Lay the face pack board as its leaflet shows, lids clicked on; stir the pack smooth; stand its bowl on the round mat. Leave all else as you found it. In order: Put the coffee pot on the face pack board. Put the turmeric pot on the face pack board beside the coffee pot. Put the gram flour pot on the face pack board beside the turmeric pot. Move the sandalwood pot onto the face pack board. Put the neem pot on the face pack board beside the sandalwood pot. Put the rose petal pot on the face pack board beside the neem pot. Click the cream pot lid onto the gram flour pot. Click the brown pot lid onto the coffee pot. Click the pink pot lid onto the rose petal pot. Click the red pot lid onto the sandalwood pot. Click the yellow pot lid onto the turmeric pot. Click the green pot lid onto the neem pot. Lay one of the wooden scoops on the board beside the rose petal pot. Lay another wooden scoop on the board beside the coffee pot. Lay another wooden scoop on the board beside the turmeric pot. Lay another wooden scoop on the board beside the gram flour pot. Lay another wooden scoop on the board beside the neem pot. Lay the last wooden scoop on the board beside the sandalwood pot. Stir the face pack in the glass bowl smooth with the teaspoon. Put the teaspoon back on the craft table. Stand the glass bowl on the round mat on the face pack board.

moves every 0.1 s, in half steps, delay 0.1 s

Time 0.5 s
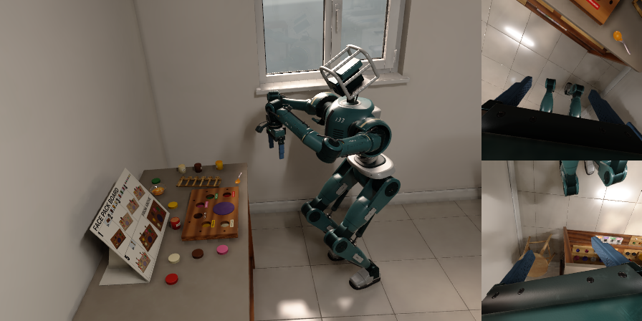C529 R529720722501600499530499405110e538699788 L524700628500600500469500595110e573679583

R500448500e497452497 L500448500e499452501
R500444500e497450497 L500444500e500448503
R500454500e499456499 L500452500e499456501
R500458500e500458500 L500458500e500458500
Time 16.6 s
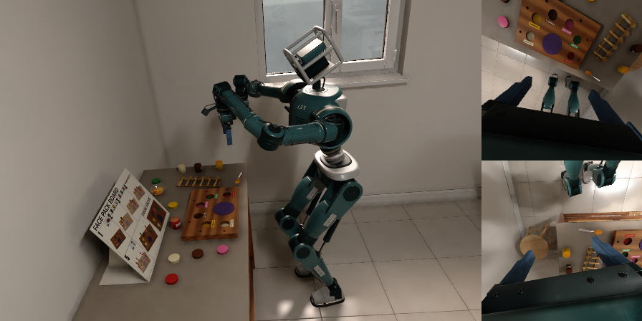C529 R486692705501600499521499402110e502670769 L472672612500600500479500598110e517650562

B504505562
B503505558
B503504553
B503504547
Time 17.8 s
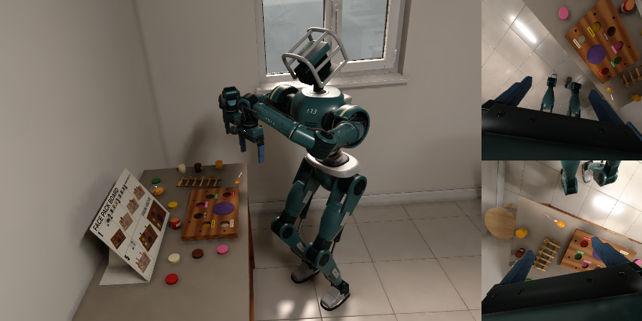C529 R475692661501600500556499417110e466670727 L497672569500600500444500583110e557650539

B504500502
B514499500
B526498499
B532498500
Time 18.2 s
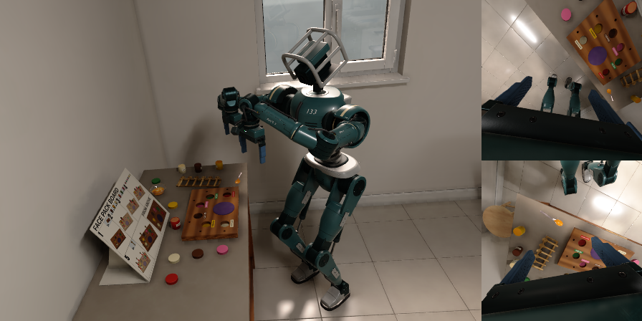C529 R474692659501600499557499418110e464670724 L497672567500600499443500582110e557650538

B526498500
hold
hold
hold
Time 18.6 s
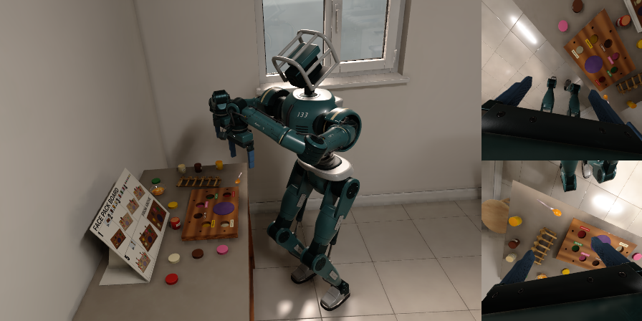C529 R464692653501600500556499417110e455670719 L487672562501600500443500582110e548650533

hold
hold
hold
hold
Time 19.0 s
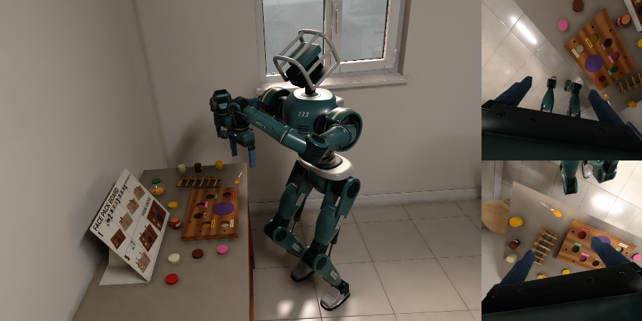C529 R465692653501600500556499417110e455670720 L488672562500600500443500582110e548650533

R493506507499504501460 L505500491
R483514517499510501460e513492532 L512500479e520492488
R468526530497520503460e528488557 L526500461e543480478
R454536542494530503460 L540500447e564472470
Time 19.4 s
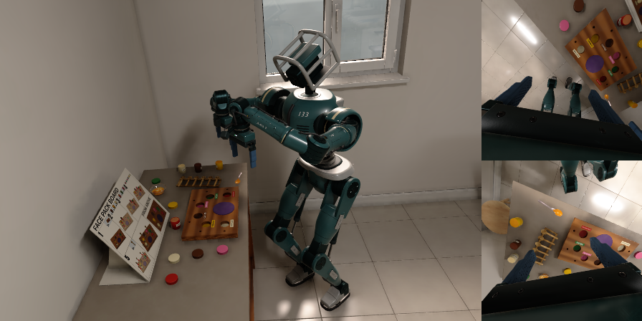C529 R464693655501600499554499416100e457670723 L489672560500600500443500582110e550650532

R440552554490538502466 L549500434e576466470
R433560561489542500500 L552500428e583464474
R432566565489544497500 L553500424e583464480
R434568567487544493500 L553502424e580468485
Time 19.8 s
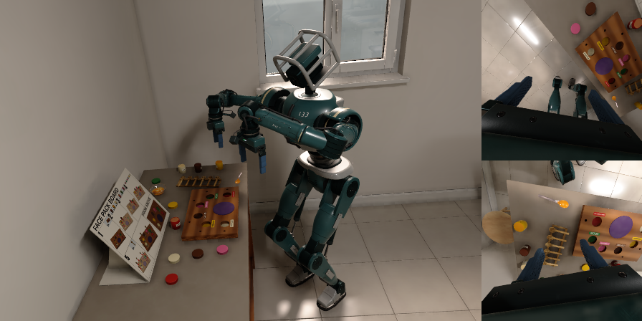C529 R453703665499600493531494405064e467669739 L498672548500600500443500582110e565643526

R435568565488544489500 L552500425e570486487
R435568565491544486500 L552498428e558504486
R436568564494544483500 L548498430e551512488
R438570562497542480500 L541500437
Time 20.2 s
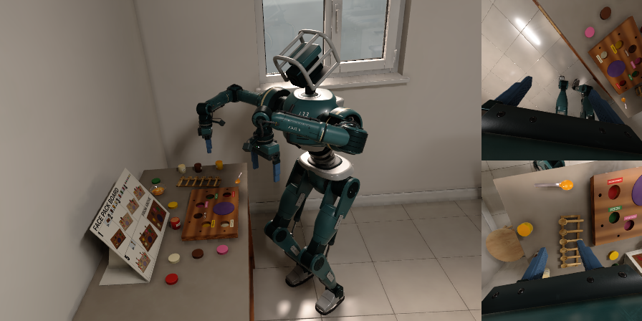C529 R439718679503599485499485401057e477666749 L509672532500600500443500582110e580640523

R439572561499542477500 L530500454
R440572557504542476500 L519500471
R447566552508538477500 L510500484
R456558546511532480500
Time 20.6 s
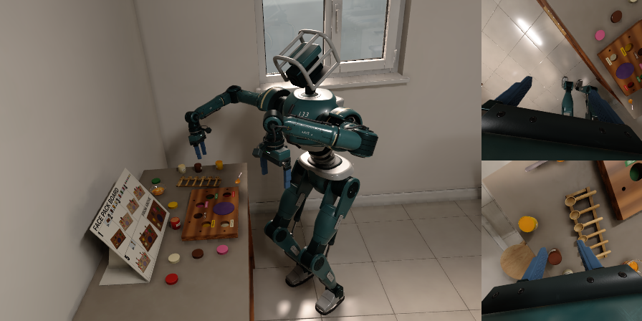C529 R427732692514597482467488406057e476668748 L516672522500600500443500582110e586642522

R468540533511522486500
R479524522508514491500
R490510510
hold
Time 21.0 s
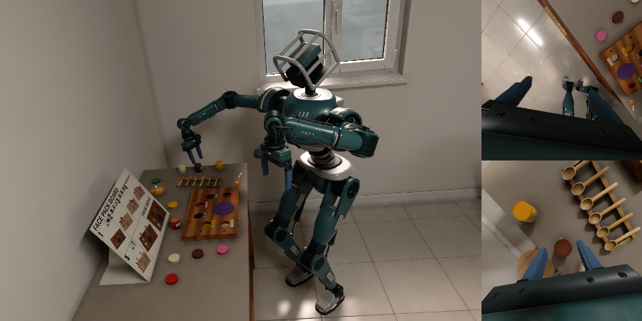C529 R420741699523596485450498413057e471673743 L516672521500600500443500582110e587643521

hold
hold
R499510499
R499522499
R499538499
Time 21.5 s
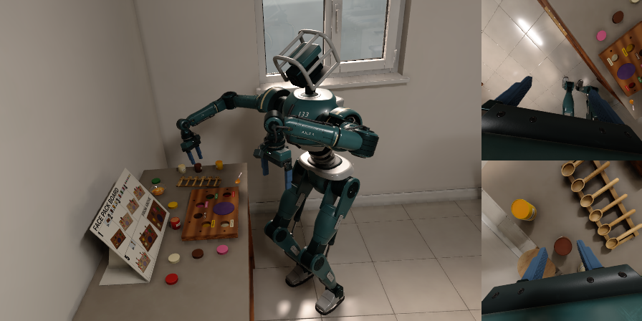C529 R419742700522596486450499414057e470674742 L516672521500600500443500582110e587643521

R500544500
R500538500
R499526501
R500512500
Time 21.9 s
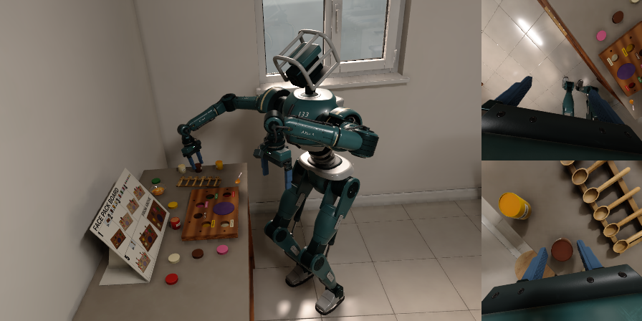C529 R419750699523596486450499414057e469676741 L516672521500600500443500582110e587643521

hold
hold
R500500500500500500474
hold
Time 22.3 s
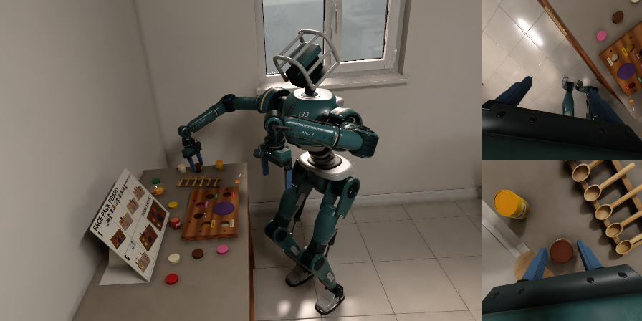C529 R419752700522596486450499414057e469677740 L516672521500600500443500582110e587643521

hold
hold
hold
hold
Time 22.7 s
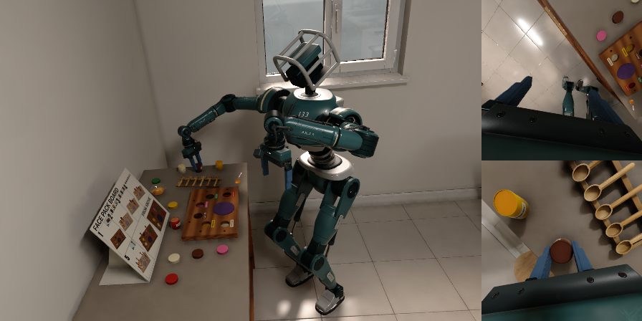C529 R419752700523596486450499414038e469677740 L516672521500600500443500582110e587643521

hold
R500500500500500500504
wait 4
R500488494500502500500
R500474486
R502464460500506500500
R504462432500510500500
R509468404500512500500
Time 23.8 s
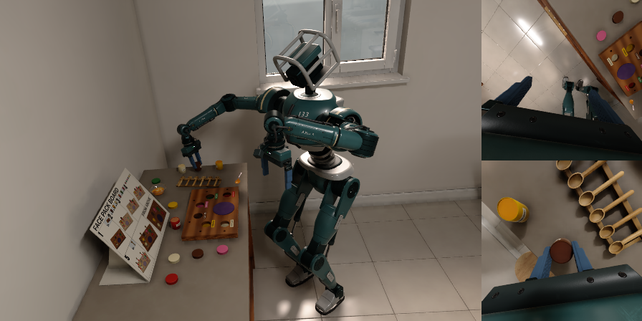C529 R419748696522596485448499415038e469676740 L516672521500600500443500582110e587643521

R510474391500514500500
R511478384500516500500
R511480384500516500500
R511486384499516499500
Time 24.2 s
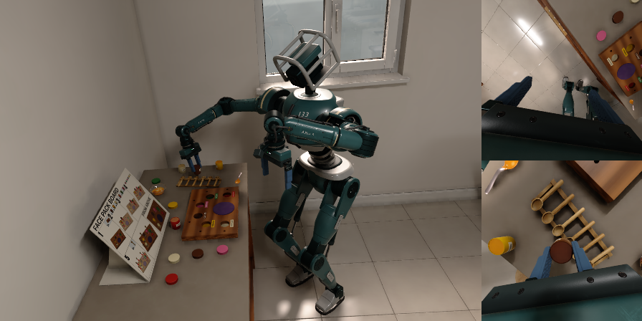C529 R421742675521596484440499420038e464679733 L516672521500600500443501582110e587643521

R510492382499516499500
R510496385500516500500
R510496385499514501500
R514494384499514501500
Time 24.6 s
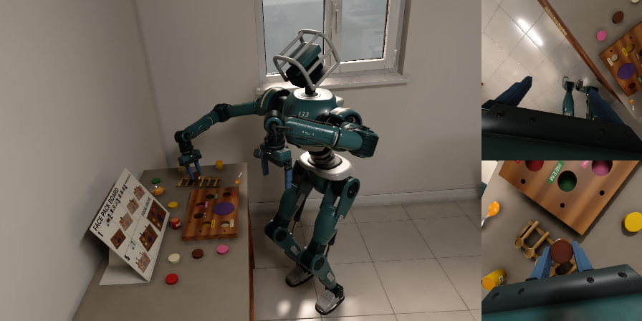C529 R423740650519596481431500428038e458683719 L516672521500600500443501582110e587643521

R516494385500516500500
R514494384500516500500
R510496382499516501500
R510500382499516501500
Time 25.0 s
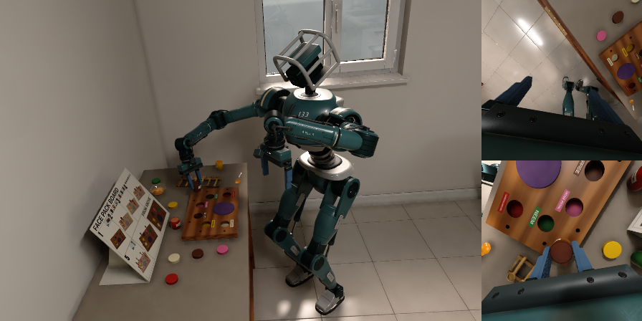C529 R426739626517596479423500436038e453686702 L516672521500600500443501582110e587643521

R511504384499516501500
R511506384500516500500
R509508389500514500500
R506512404499512501500
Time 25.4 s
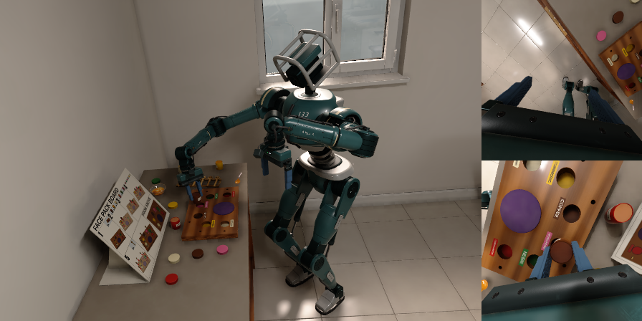C529 R429739602514596478417500445038e453687681 L516672521500600500443501582110e587643521

R505518428499510501500
R503520459499506501500
R501520484
R500512497
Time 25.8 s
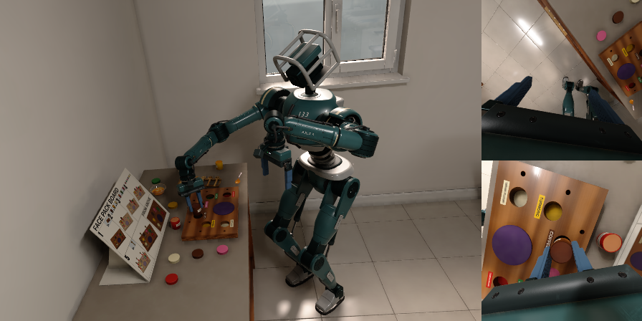C529 R430742586513596476413499451038e457687665 L516672521500600500443500582110e587643521

hold
hold
hold
R499500501
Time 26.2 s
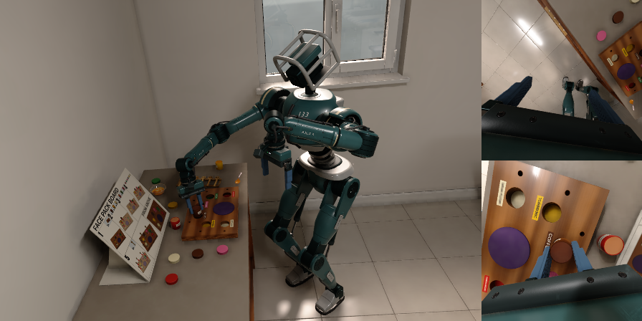C529 R430744586512596476413499451038e457688664 L516672521500600500443500582110e587643521

R501502501501502501500
R503504503
R503508503
R501510501
R501510501
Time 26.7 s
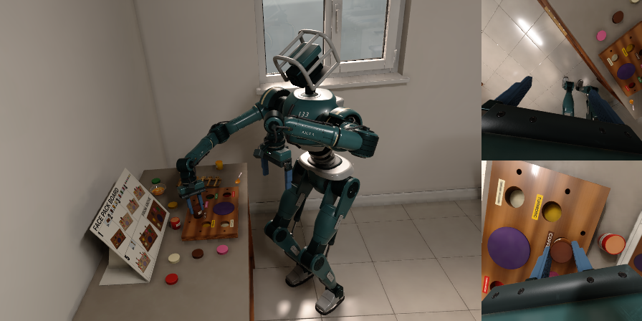C529 R430745586511597476412499452038e457688665 L516672521500600500443500582110e587643521

R503510500
R501510501
R500512500
R500512500
